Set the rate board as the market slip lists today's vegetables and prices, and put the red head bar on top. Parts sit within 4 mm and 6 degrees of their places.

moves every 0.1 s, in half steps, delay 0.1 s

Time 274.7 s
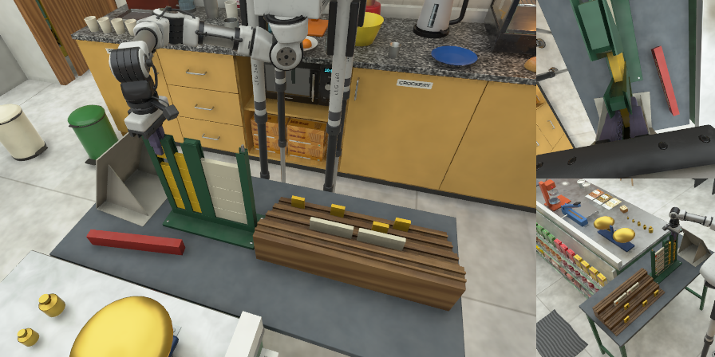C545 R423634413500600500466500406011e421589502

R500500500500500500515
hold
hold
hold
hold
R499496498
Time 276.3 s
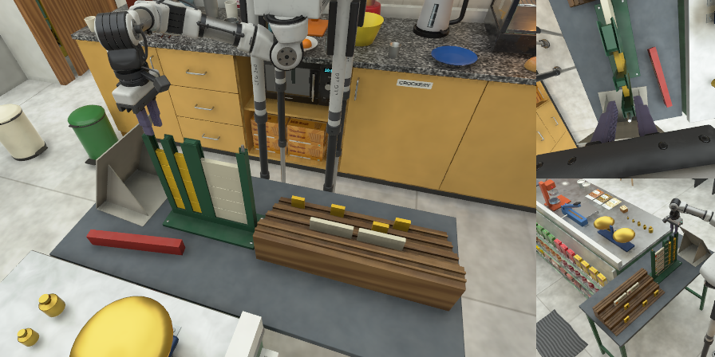C545 R422616413500600500466500406026e424581500

hold
hold
hold
R503498497
R509496495
R518490492
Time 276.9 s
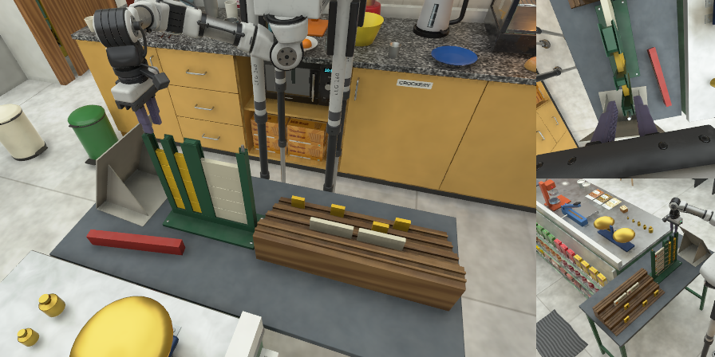C545 R423615412500600500466500406026e424580500

R528486490
R540486487
R551488483
R564494476
R575498472
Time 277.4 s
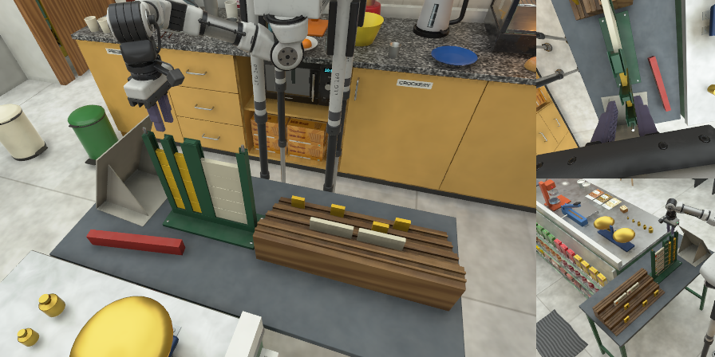C545 R433611409500600500466500406026e425578496

R587500469
R595502468
R600502466
R602498465
R602496465
